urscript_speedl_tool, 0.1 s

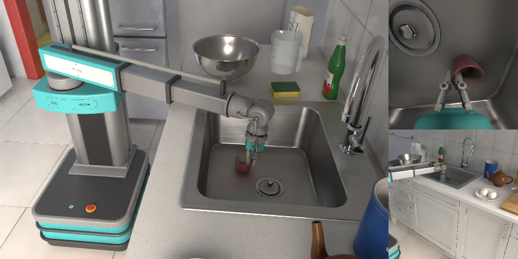R 183 760 891, -8 100 -1, -99 -8 10, 4. Camera 1537, 0 57 82, 100 1 0

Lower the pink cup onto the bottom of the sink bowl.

speedl(in_tool([0.000, 0.000, 0.000, 0.00, 0.00, 0.00]), a=5)
rq_move(175)
